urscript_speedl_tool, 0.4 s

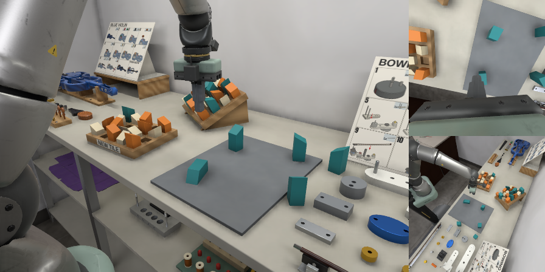R -22 233 712, 0 100 0, 92 0 -40, 0. Base. Camera 406, -2 41 91, 100 4 0

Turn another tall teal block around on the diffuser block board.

speedl(in_tool([-0.106, 0.033, 0.075, 0.00, 0.00, -0.04]), a=5)
rq_move(131)
set_base([0.000, 0.000, 0.000])
